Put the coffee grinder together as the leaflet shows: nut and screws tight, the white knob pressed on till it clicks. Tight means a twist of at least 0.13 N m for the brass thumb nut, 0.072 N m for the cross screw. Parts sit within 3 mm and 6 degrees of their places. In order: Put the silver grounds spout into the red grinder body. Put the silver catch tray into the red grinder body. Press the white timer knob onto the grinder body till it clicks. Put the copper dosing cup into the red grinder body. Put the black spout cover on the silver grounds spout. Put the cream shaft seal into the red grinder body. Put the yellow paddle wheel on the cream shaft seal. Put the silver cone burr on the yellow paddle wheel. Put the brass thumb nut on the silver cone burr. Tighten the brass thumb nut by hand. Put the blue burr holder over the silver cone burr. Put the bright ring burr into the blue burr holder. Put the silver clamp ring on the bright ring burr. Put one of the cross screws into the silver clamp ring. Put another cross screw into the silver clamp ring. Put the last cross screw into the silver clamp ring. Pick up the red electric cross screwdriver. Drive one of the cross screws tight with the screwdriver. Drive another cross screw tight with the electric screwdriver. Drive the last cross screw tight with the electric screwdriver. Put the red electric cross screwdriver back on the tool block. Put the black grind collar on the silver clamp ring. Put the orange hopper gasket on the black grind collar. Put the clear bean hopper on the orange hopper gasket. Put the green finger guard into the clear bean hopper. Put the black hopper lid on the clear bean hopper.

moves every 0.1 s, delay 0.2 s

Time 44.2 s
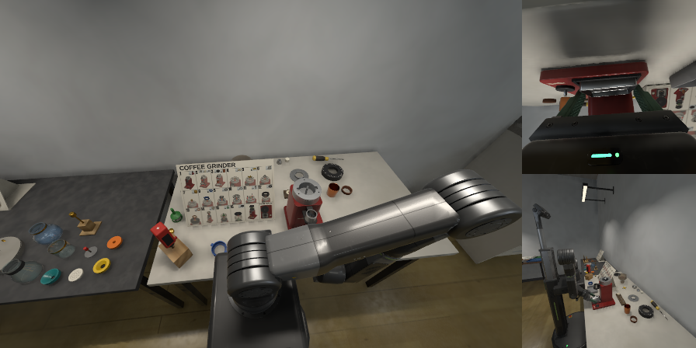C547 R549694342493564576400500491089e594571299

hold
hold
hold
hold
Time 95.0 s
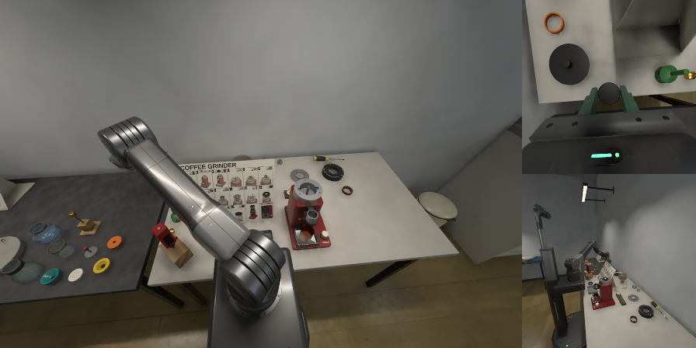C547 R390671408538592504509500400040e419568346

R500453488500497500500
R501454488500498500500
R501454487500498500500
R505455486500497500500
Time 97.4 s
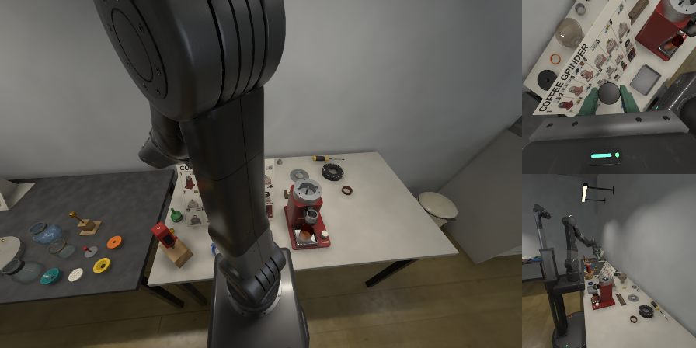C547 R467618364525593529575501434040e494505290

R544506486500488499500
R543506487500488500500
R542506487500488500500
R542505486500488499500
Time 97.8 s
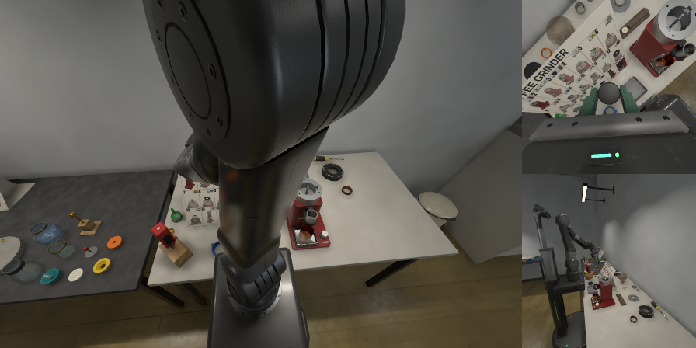C547 R487621358519593533586501449040e504506277

R543505486500488499500
R544506486500488499500
R543506487500489499500
R541506489500490499500
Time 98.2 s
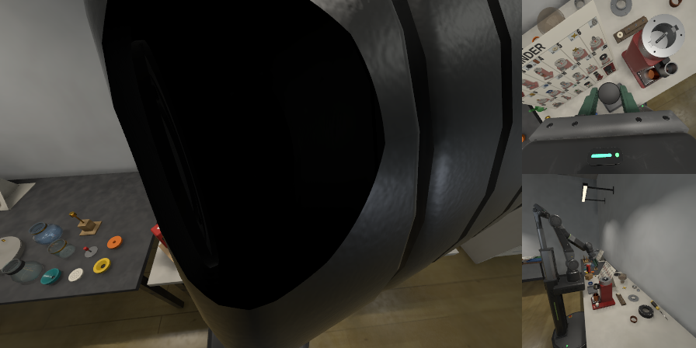C547 R506624352512593536594501467040e504509263

R538506491500490499500
R537506491499490499500
R537506491499490499500
R537508491499490499500
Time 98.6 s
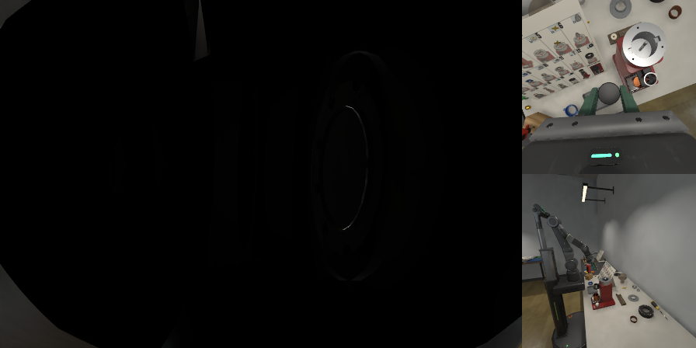C547 R523626347506592538598501483040e492508264

R539511492499489499500
R539516495499489500500
R535525501499491500500
R530531506500492500500
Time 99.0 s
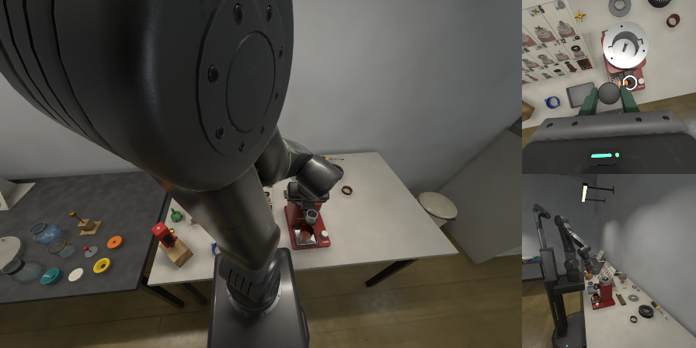C547 R537630343501592538600500497040e490506276

R522531508500494500500
R515527507
R506521504
R501515502
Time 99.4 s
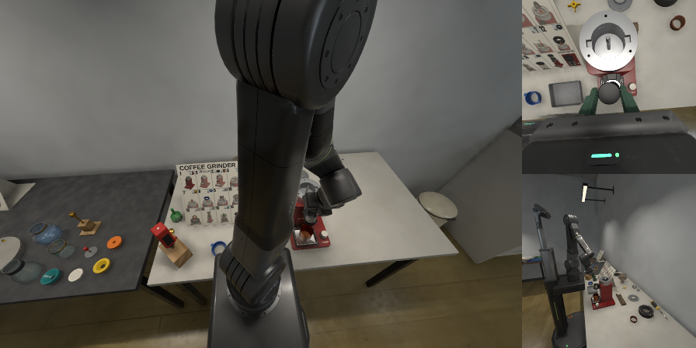C547 R549644345497593538600500508040e511508303

R499507500
hold
hold
R499500500
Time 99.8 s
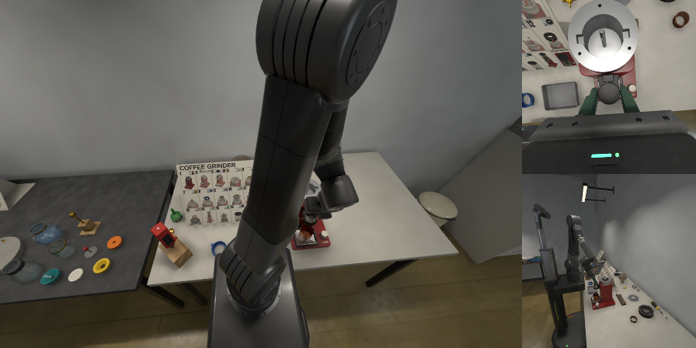C547 R550649346497593538600500508040e516509307

hold
R499501501
R498502500
R498504500
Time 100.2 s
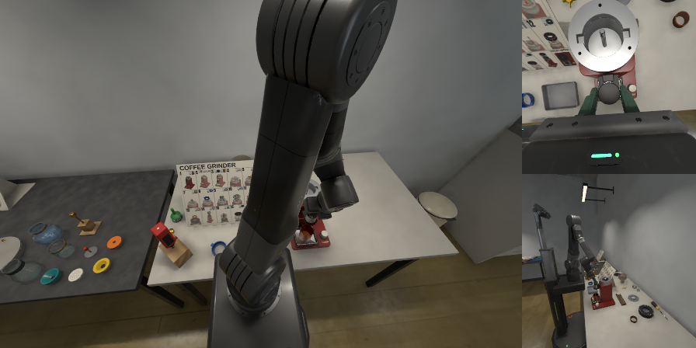C547 R550649346497592538600500508040e516509307

R499504500
R499504500
R499504500
R499504500
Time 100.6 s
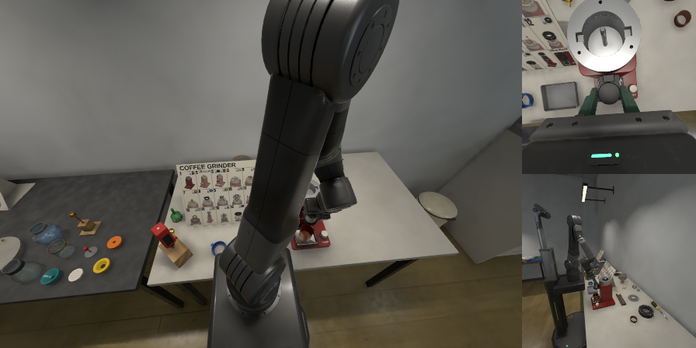C547 R549651346497593538600500508040e518510309

R499503500
R499502500
R499502500
hold
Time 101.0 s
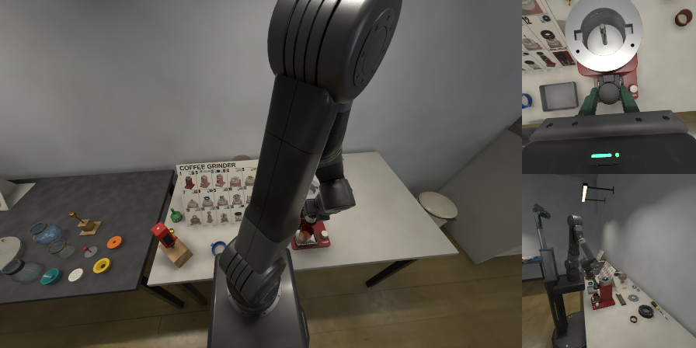C547 R549652346497592538600500508040e519510310

hold
R499502500500499500515
R499502500500499500510
hold
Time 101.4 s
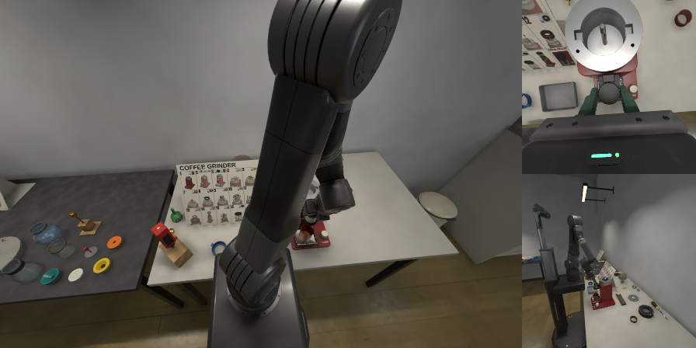C547 R549652346498592538600499508040e519510310

hold
hold
hold
hold
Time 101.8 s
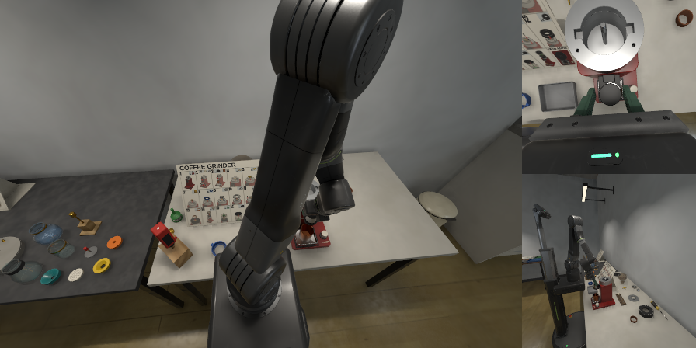C547 R549652346497592538600500508050e520511310

hold
hold
hold
R499501500
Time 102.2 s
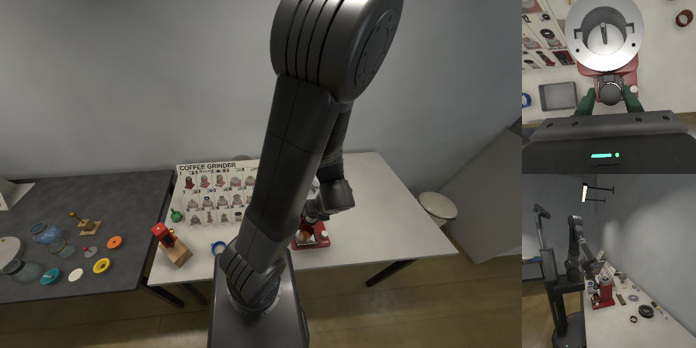C547 R549652346497592538600500509050e520511310

R498501500
hold
hold
R499498500
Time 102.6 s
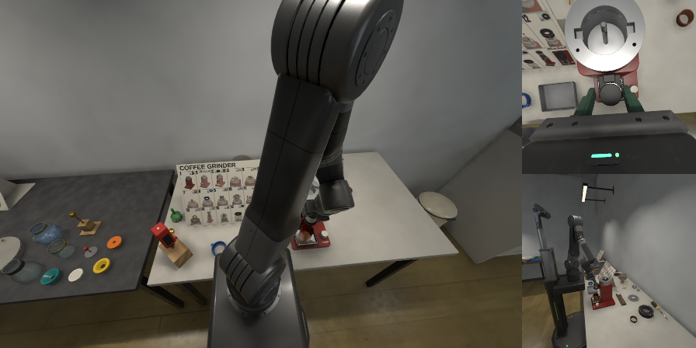C547 R549653346497592538600500509050e520511310

R500488496
R501477494499500500494
R500467500495501500500
R499461510490500499500
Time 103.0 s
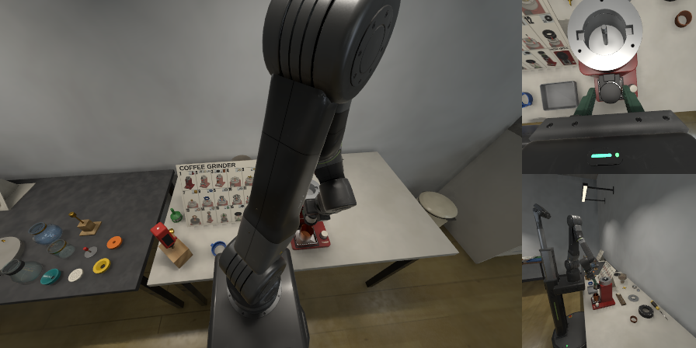C547 R549648345497593538600500509050e514508305

R498462520487500499504
R498467528486501499496
R499476535487502499500
R498485540489503499500
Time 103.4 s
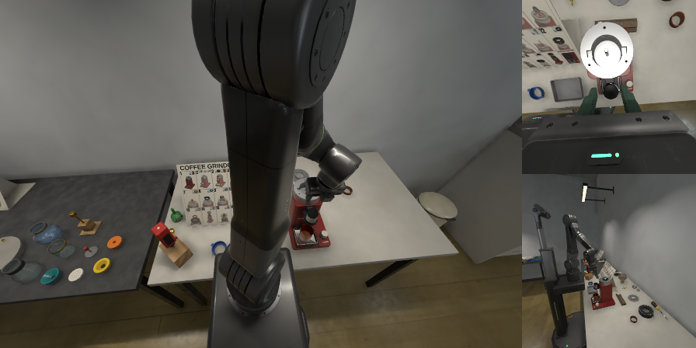C547 R549631352498598520600500508044e503506298

R496494544491504500506
R495499546492504501515
R495501546493504501500
R495501546493505500494
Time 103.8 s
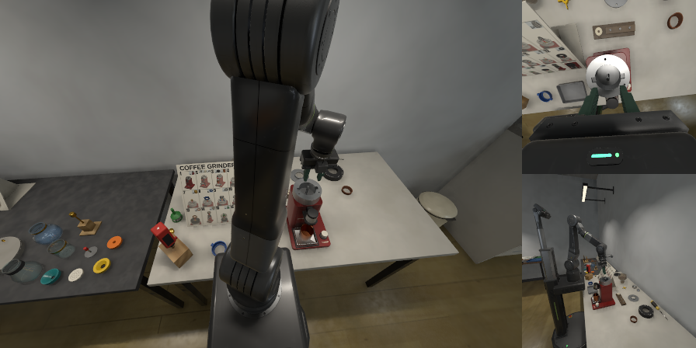C547 R548627369500600506600500503040e505508307

R494500545493505500500
R494500543493505500500
R495503542493505500500
R495508540493504500500
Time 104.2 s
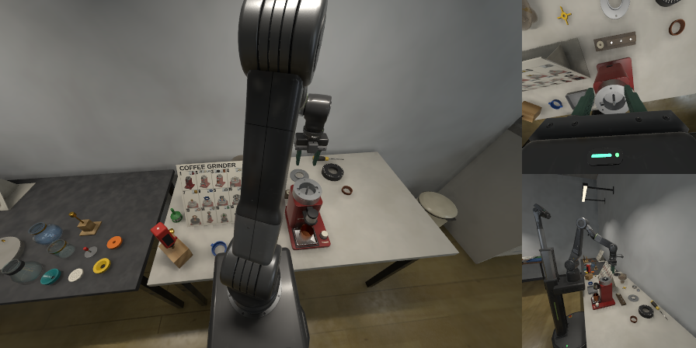C547 R546628391499600493600500495041e509515330

R494521533494503501500
R493534524495502501500
R493540518495501500500
R493541516495501500500
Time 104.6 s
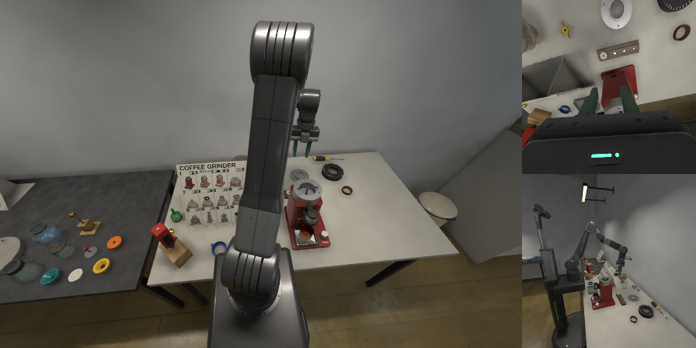C547 R544637406498598483599500490040e511526348

R493541515495502501500
R494542512496502501500
R495544505497501500500
R495544498
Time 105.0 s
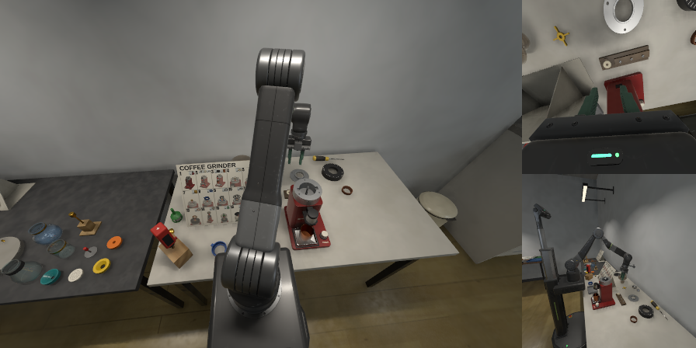C547 R541656413497597475599500487040e512539363

R496544492500500500500
R498543488
R500538488
R501530491
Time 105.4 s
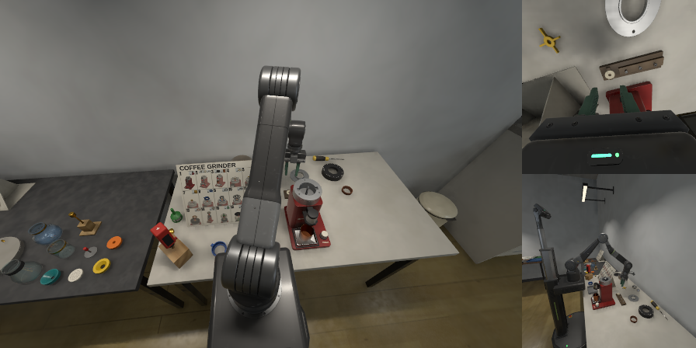C547 R540676411497596473599500487040e514550372

R500522493
R499516495
R499508497
hold
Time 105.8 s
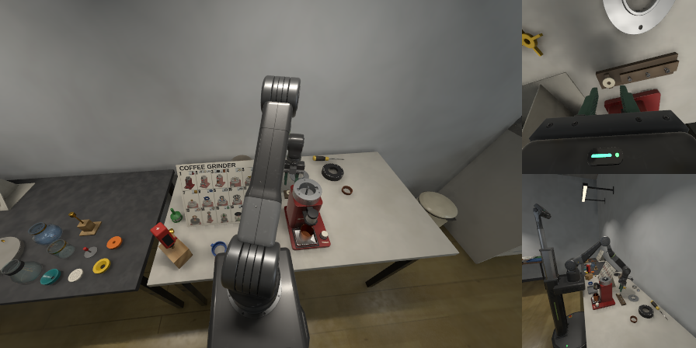C547 R540687408497596473599500487040e515555376

hold
hold
hold
hold
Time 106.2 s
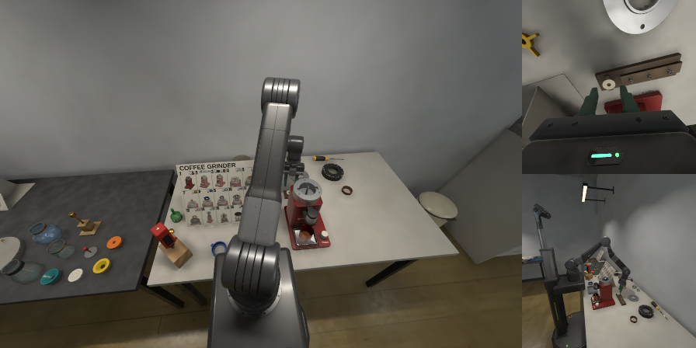C547 R540688408497596473599500487040e515556376

hold
hold
R499503497500500500496
R498507495
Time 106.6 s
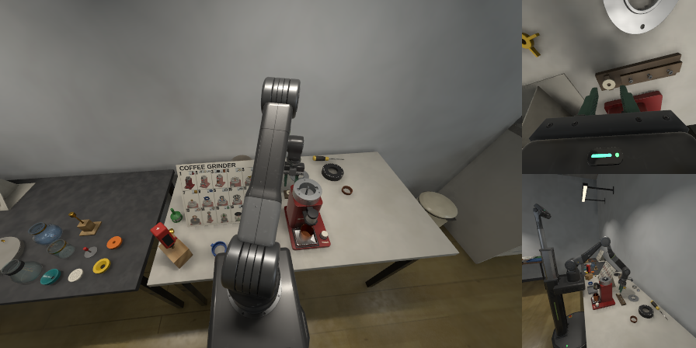C547 R540688408497596473599500487040e515556376

R498512493
R498514493500500500506
R499513494
R499511495
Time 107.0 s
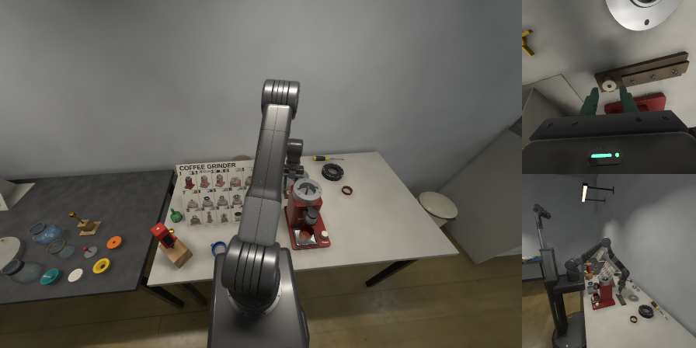C547 R539692406497596473599500487036e515557377

R499509496
R499506496
hold
hold
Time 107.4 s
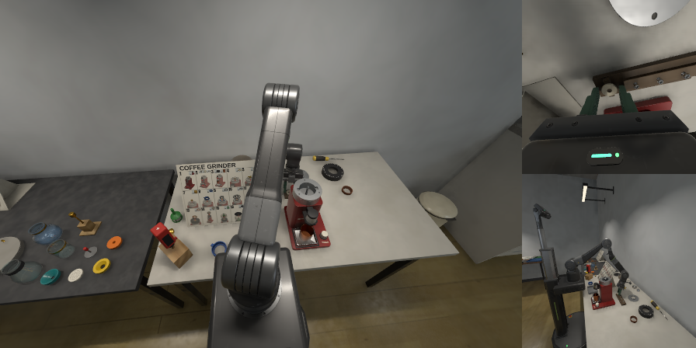C547 R539697404496596473599500487036e516561379

hold
R500500499500500500492
hold
hold
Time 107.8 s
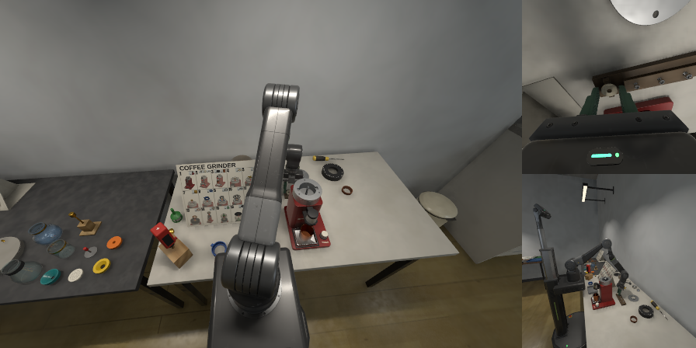C547 R539697403496596473599500487036e516561379

hold
hold
hold
hold
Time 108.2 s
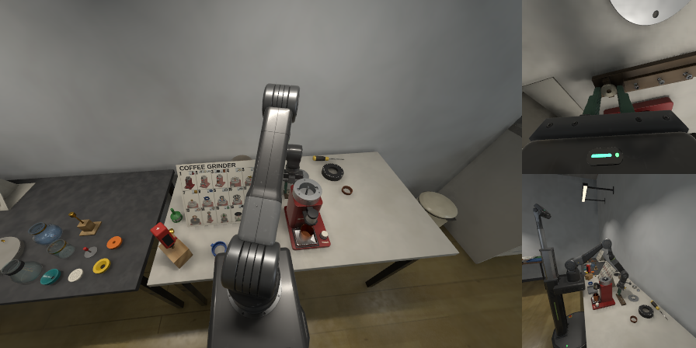C547 R539697403496596473599500487029e516561379

hold
hold
hold
R500488503
